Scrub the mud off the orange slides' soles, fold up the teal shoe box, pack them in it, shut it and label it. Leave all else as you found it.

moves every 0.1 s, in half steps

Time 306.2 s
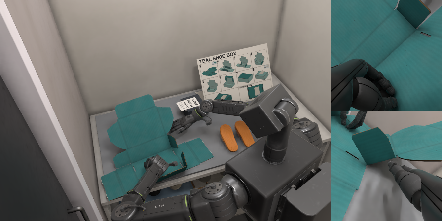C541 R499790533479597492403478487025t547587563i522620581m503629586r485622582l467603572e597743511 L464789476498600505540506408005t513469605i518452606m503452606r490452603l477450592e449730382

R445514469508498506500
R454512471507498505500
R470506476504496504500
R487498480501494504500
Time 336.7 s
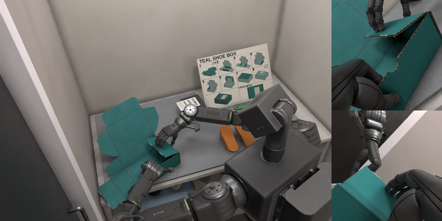C541 R477772499457584466434445448068t513500605i518579605m503582606r490580602l477579590e580746503 L462780464499600505529506405000t519468604i517455606m503460605r490464600l478461592e449723368

Rm500496500 L503426494t500501499i500496500m500498499r500497500l500497500
L503434494t500501499i500496500m500497500r500496500l499497500
Rm500495499 L493454498501498501500t497508500i500488500m500489501r499487501l499487501
L480470505506494503500t495514500i500487498m500484501r499484501l499483501
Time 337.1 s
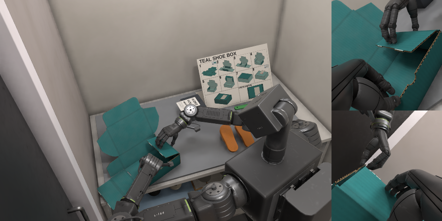C541 R477772498457584466434445448067t513500605i518579605m503580605r490580602l477579590e580746503 L462770463498600506530506405010t518473604i517450607m503452605r489455601l476452592e448719366

L459480511510488505500t495518500i500483498m500482500r500482501l499482500e500490497
L440484515514482506500t496512500i501487499m500487500r500483501l500488500
Rm500497500 L424488518517478509500t498505500m500491500r500489501l501491499
L413490521518476511500r500494500l501494499
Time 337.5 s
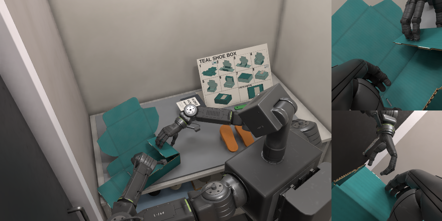C541 R477772498457584466434445448066t513500605i518579605m503579605r490580602l477579590e580746503 L451767466494599513539515409039t513487604i518435605m503435605r489436602l477435592e448718365

L409492522518476511500
L410496520518478511500
L414500519518480511500
L414504519517482509500
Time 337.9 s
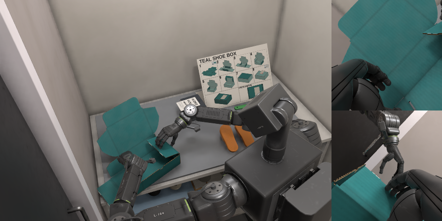C541 R477772498457584466434445448066t513500605i518579605m503579605r490580602l477579590e580746503 L436767470486597522548526416040t513487604i518434605m503434605r489435602l477433591e449719366

L414510519517482509500
L411516519515484511500
L414522519514484509500
L420524522514486509500e497518532
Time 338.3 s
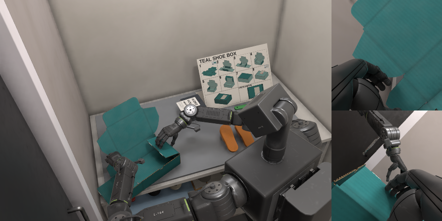C541 R477772498457584466434445448066t513500605i518579605m503579605r490580602l477579590e580746503 L421769474480594528554535424040t513487604i518434605m503434605r489435602l477433591e448722369

Rm500497501 L433526521511488506500
L447524519508492506500
L464526517
L478528515
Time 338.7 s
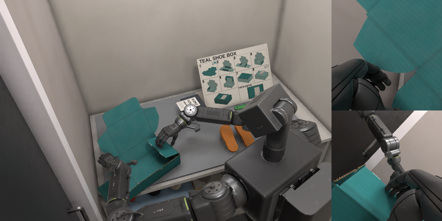C541 R477772498457584466434445448066t513500605i518579605m503579606r490580602l477579590e580746503 L412774477476592531557539428040t513487604i518434605m503434605r489435602l477433591e448725373

L487528512501498501500
L494528508
Rm501496500 L500528503
L504528499
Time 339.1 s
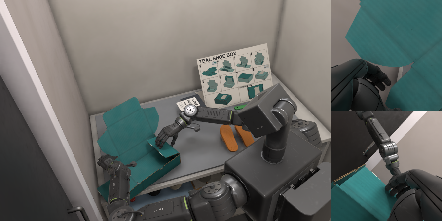C541 R477772498457584466434445448066t513500605i518579605m504579606r490580602l477579590e580746503 L410779479476592531557540428040t513487604i518434605m503434605r489435602l477433591e448727376

L507526496
Rm500496499 L509522495
L507512496
hold
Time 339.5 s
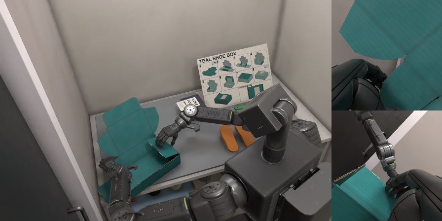C541 R477772498457584466434445448066t513500605i518579605m504577605r490580602l477579590e580746503 L411782478476592531557540428040t513487604i518434605m503434605r489435602l477433591e449729376

Rm500498500
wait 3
Rm500499501
hold
L503498500
hold
hold
Rm499500500 Lt499495500i500505500m500505500r500505500l500506500
L504500499
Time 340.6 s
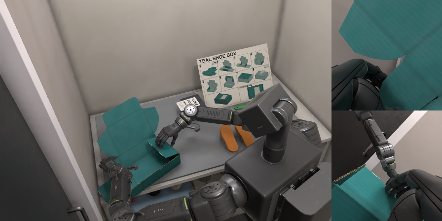C541 R477772498457584466434445448066t513500605i518579605m503578605r490580602l477579590e580746503 L411782478476592531557540428035t513484604i518437605m503437605r489437602l477436591e449730376

Lt500495500m500505500r500505500l500506500
L504500502500498500500t500496500i500504500m500505500r500505500l500506500
Li500504500m500505500r500504500
L506498500500496500500t500497500i500504500m500505500r500504500l500505500
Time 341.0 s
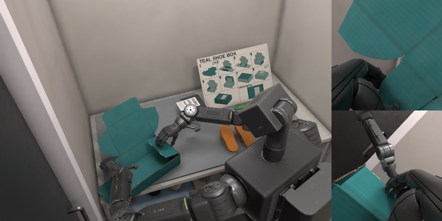C541 R477772498457584466434445448066t513500605i518579605m503578605r490580602l477579590e580746503 L411783478476592531558539429025t513480604i518442605m503443605r489443602l477443591e449730376

Rm500501500 L509496495501496501500t500497500i500504500m500505500r500504500l500505500
L513494491503494503500t500497500i500504500m500505500r500504500
L518494484505490506500t500496500i500499500m500505500r500504500l500504500
L522494480507486507500t500496500m500505500r500504500l500504500
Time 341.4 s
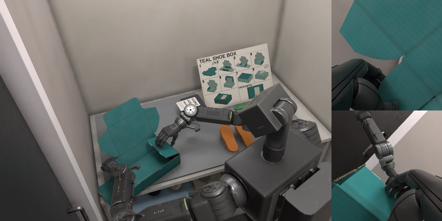C541 R477772498457584466434445448066t513500605i518579605m503579605r490580602l477579590e580746503 L413782477473591532560542432017t513476604i518443605m503449605r489448602l477448591e449731375

L525494477507480507500t500496500m500505500r500504500l500504500
L529496479507476507500t500496500m500505500r500504500l500504500
Rm500500501 L532498479505472506500t500496500m500501500r500505500l500504500
L533498480504470504500t500496500r500505500l500504500
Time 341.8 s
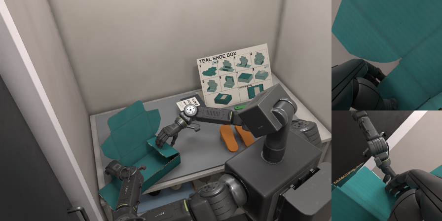C541 R477772498457584466434445448067t513500605i518579605m503580605r490580602l477579590e580746503 L417781473465589530567546442011t513471604i518442605m503453606r489452602l477453592e450733372

L530498483503472503500t500496500r500503500l500504500
L527502486501474501500t500496500r500499500
Rm500498500 L525504488500474500500t500495498i500503499m500503499r500500499l500496500e501512521
L522504491500476500500t502482492i499510497m501507497r501502499
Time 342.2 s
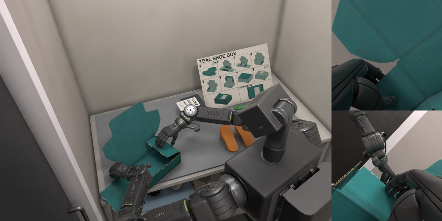C541 R477772498457584466434445448066t513500605i518579605m503579606r490580602l477579590e580746503 L421782470460588526575548454006t512467604i518444605m503453605r489451603l477454592e451736374

L521504494500480500500t504473485i499516495m501510495r501506497
L519502496500484500500t505473484i499515495m501511494r501507497l500499500
Li500510497m501513494r501508497
L507500499t504476486m501513494l500501500
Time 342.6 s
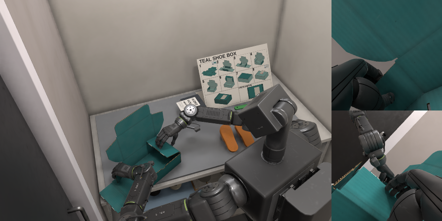C541 R477772498457584466434445448066t513500604i518579605m503579606r490580602l477579590e580746504 L423783469458588522579547460000t514462602i517450603m505454605r489454602l477451592e451737376

Li500510497
Lt503475486m498513493l500502500
Rm500499499 Li499510496l500501500
hold
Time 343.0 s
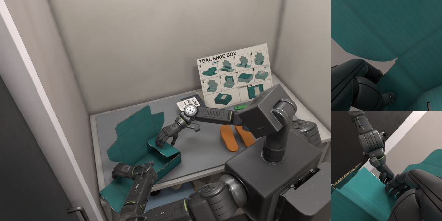C541 R477772498457584466434445448067t513500604i518579605m503579605r490580602l477579590e580746504 L423783469458588522579547460000t515462602i518451603m507454605r490454602l477453592e451737376

hold
Lt502475485m497514492
R501500499501498499500
R499504499504496496500t499501500m501499501
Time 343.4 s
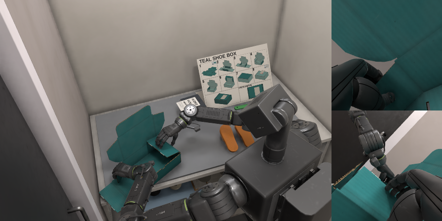C541 R477772498458584466434446448067t513500604i518579605m503579605r490580602l477579590e580746503 L423783469458588522579547460000t514462602i517451603m503454605r490454602l477453592e451737376

R496508498507492493500 Lm500513493r501506497
R494510497509490489500
R494512497510490488500
R494512497512490486500t501500500e468470497 Lm497515491
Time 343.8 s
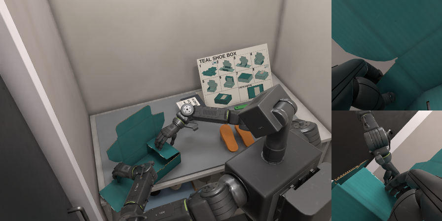C541 R476774498464588468434452442067t512499604i518579605m504578605r490580602l477579590e576743503 L423783469458588522579547460000t515462602i517451603m507454605r490455602l477453592e451737376

R496514498515494484500
R499516499516496482500
R501516499519498480500t500501500 Lt502476486m501513492
R504518499521500478500
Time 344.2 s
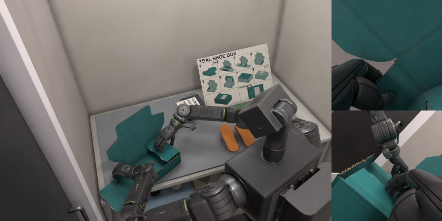C541 R476777498474594476431465436066t513500604i518579605m504579605r490580602l477579590e572739503 L423783469458588522579547460000t514462602i517451603m503455605r490455602l477453592e451737376

R504516499521500478500m499499500
R504514499518500481500
R503508500515500486500
R503504500
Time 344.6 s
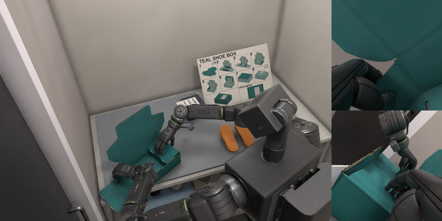C541 R477779499484598485428478434066t513500604i518579605m503579605r490580602l477579590e570736503 L423783469458588522579547460000t514462602i517451603m503455605r490455602l477453592e451737376

hold
hold
Ri499500500
Lt501477487r500505498
Rt500503500i500495500r500497500l500497501
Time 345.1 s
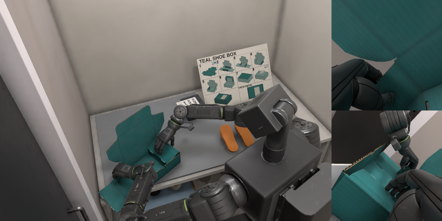C541 R477779499485598486428480433066t513500604i517579605m503579605r490579602l477579590e570735503 L423783469458588522579547460000t513462602i517451603m503455605r489455602l477453592e451737376

R503504500505500493500t500506500i500493500m501500500r500495500l500495501
R504510502512500486500i500498500r500495500l500495501
R506512503516500482500t500501500i500498501r500494500
R504512504518500481500t500507500i500494501m500497500
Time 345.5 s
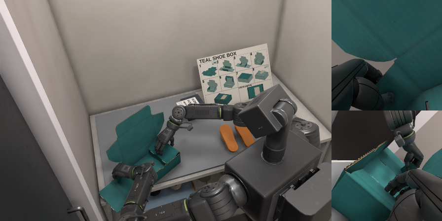C541 R477781499492599492427488432060t513505604i518577605m504578605r490573602l478570593e568734503 L423783469458588522579547460000t513462602i517451603m503455605r489455602l477453592e451737376

Rr500499500
R504504502507500493500t500507500i500494500m500497500r500499500l499501499
R504502502t500505500i500493500m500496500r500499500l499499499
Rt500504500i500493500m500496500l499499499 Lt501477488i501510496m502514492
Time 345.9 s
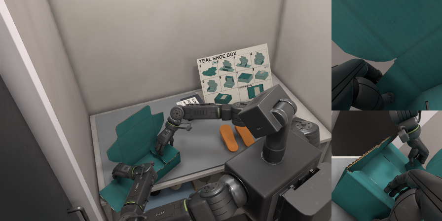C541 R477782500496600496427495432048t513513604i518572605m504574605r490572602l478567594e566732502 L423783469458588522579547460000t513462602i517451603m503455605r489455602l477453592e451737376

Rt500495500i500497500m500496500l499505498
hold
Rt500494500
R506500500501500499500t500504500i499500500m499500500r500495500l499501498
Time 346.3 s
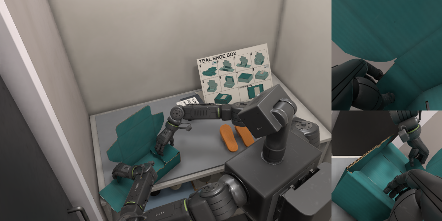C541 R477782500496600497427495432052t513508605i518572605m504572605r490571602l477570593e566732502 L423783469458588522579547460000t513463603i518451603m501455605r489455602l477453592e451737376

R507502502504500496500t500505500i500501500l499495499
R510504505506500495500r500495500l500494499
R510504505506500495500t500504500r500501500l500498499
R510504505506500495500t500502500i500498500r500499500l500504500 Lt500477487i499509496m503513491
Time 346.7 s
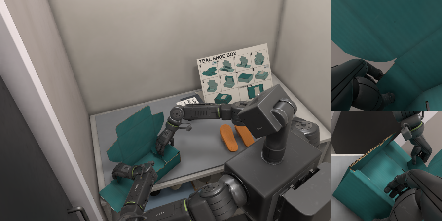C541 R478783500499600499427499432047t513514605i518573605m503573605r490570602l477565592e566731502 L423783469458588522579547460000t513463603i518451603m501455605r489455602l477453592e451737376

Rt500506499i500496500m501498500l500504500
Rt500506499i500495500m501497500r500499500l500502500
Rt500506499i500495500m500496500l500499500 Lm500516490
Ri500495500m500496500r500499500l500498500
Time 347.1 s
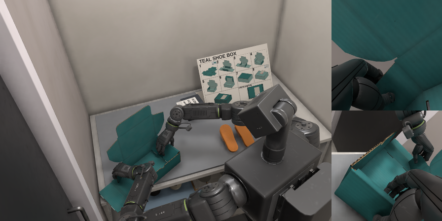C541 R479783501500600501427500432040t513519604i518571605m503571605r489569602l477568592e566731502 L423783469458588522579547460000t514462602i518451603m504454605r489455602l477453592e451737376

Rt500503500i500495500
R503498500t500503500i500495500m500496500l500498500
Rt500504500r500499500
Rl500498500 Lt499478488
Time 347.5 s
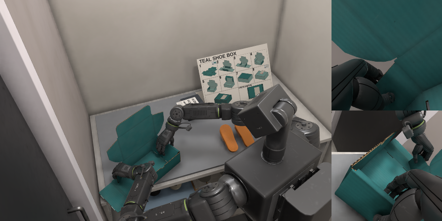C541 R479783501500600501427500432037t513520604i518569605m503569606r490568602l477566592e566731502 L423783469458588522579547460000t513462602i518451603m503455605r489455602l477453592e451737376

Rt500505499i500495499m500496499r500499500
R504498502t501507498i500494499r500499500
R505498506t501508498m500496499r500498500l500499500
R505498509500498500500t501509498i500494500m500496500
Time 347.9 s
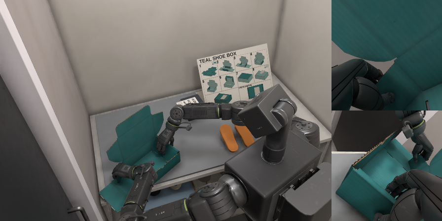C541 R479783502500600501427500432032t513522603i518567605m503567605r490567602l477564592e566731502 L423783469458588522579547460000t513462602i518451603m503455605r489455602l477453592e451737376

R505496512t501509498i500494500r500498500l500499500
Rt501509498i500493499m500495499r500498500l500498500
R504496504t501510498i500492499m500494499r500498500
Rt501510498i500491499r500498499l500498500
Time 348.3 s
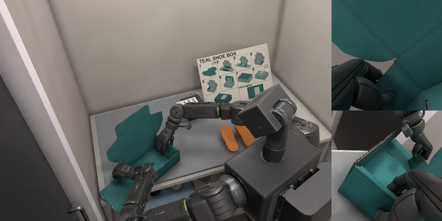C541 R479783503500600501427500431023t513527603i518563605m503563605r490565602l476562592e566731502 L423783469458588522579547460000t513462602i518450603m503455605r489455602l477453592e451737376

Rt501511497i499491499m500495499r500497499l500498500
Rt501512496i499491499m500495499l500497500
Rt501513495i500491498m500495499 Lt498479489i500511496m502516490
Rt502514495i500491498r500498500l501498500
Rt502515494i500490497m501495499l501498500
R504496499t502517494i500489498r500498500
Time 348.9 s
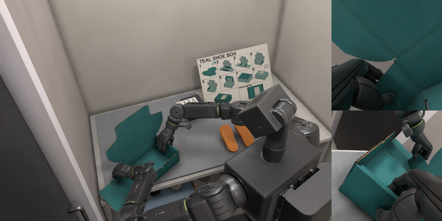C541 R479783503500600501427501431018t513529603i518560605m504560604r490561601l477558592e566731502 L423783469458588522579547461000t513463603i518450604m503455605r489456601l477453592e451737376

R506496497t502518493m500494499r500498500
Rt502519492i499488497
Rt502521491i499486496m500493498r500498500l500498500
Rt502522490m500492498r500498500
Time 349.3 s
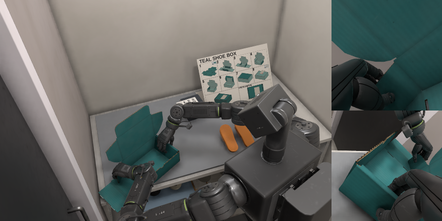C541 R479782503500600501427500431017t513530603i517559605m503560605r490560602l477557592e566731503 L423783469458588522579547461000t513463603i518450604m503455605r489456601l477453592e451737376

hold
Rt503524489i500485496r500497500
Rt503525488i500484496m501492498
Rt503526487i499484495m501491497r500497499
R503498500t503528486i499483495r500496499l500499500
R504498502
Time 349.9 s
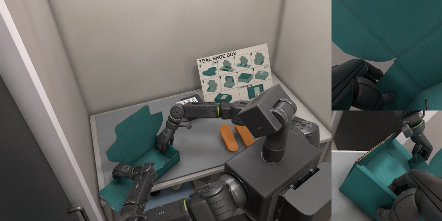C541 R479782503500600501427500431016t513530603i517559605m504559605r489559602l477556592e566731503 L423783469459588522579547461000t513463603i518450604m503455605r489456601l477453592e451737376

Rt504530484i500482494m500490497
R507498502 Lt498479488m502516489
Ri499481494l500497499
hold
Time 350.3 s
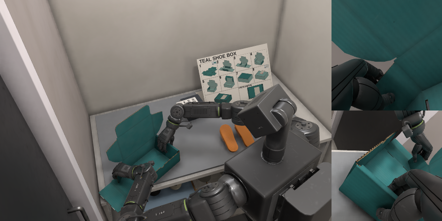C541 R480782503500600501428500431016t513530603i517558605m503559605r489559602l477555592e566731503 L423783469459588522579547460000t513463602i519451604m503455605r489456601l477453592e451737376

hold
hold
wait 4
R503500500
R500502500501500499500
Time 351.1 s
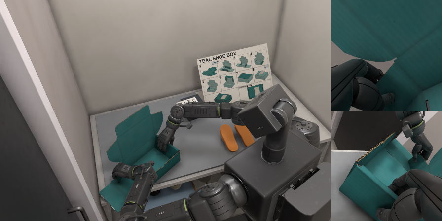C541 R480783503500600501428500431016t513530603i517558605m503559605r489558602l477555591e566731503 L423783469458588522579547460000t513463602i519451604m503455605r489456601l477453592e451737376

R499506501503500497500
R497510503504498496500
R498512504504498496500
R498516504504498496500
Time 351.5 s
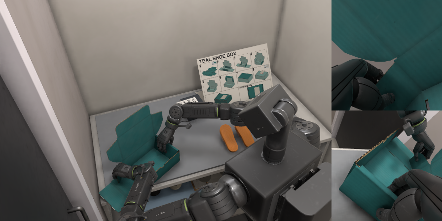C541 R479783504501600502429503430016t513530603i517558605m503558605r489558602l477555591e564730501 L423783469458588522579547461000t513463602i519451604m503455605r489456601l477453592e451737376

R500518506504500496500
R498520507 Lm501517488r501503499
R500520506
R500520506502502496500
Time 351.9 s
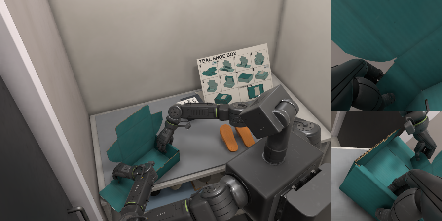C541 R479783504502600504429504429016t514529604i517558605m504558604r489558601l477554591e562730500 L423783469458588522579547461000t513463602i519451604m504455605r490456601l477453592e451737377

hold
hold
hold
hold
hold
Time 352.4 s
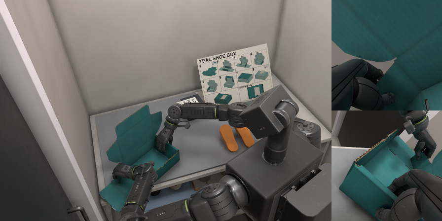C541 R478783504503600504429505430016t514529604i517557605m504558604r489557601l477554591e562730499 L423783469458588522579547461000t513463602i519451604m504455605r490456601l477453592e451738377

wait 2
R504506502501500499500
R504496499501498499500 L503498503
R510494499500500497500 L507498505
R517496498500502497500 L514498506500502500500
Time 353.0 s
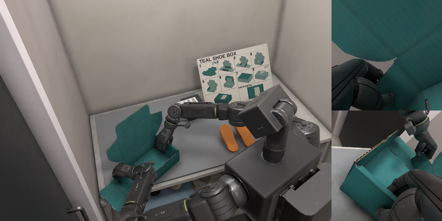C541 R479783504503600504430505429016t514529604i517558605m503558605r489558602l477554591e562730500 L423783470458588522579547461000t513463602i519451604m504455605r490456602l477453592e451737377

R531496498501506499500e536496527 L525498509500506500500
R544496498500508500500 L535498514500508503500
R557496499500510500500 L545498519500510503500
R568498497500512500500 L554498523500512503500
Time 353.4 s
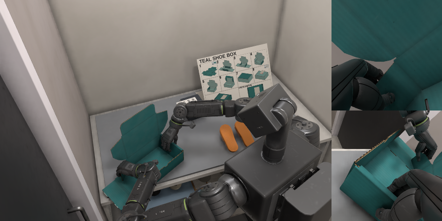C541 R486783504503600504427505432016t514529604i517557605m503558605r489557602l477554591e571730506 L429783472459588524577547457000t513463602i519451604m504455605r490456601l477453592e452738378

R575500499500514500500 L563500527500514500500
R581500499499516499500 L568502530500514500500
R585500501499516499500e591496536 L570502531500516500500
R588498501499516499500 L571502533501516501500e506516530
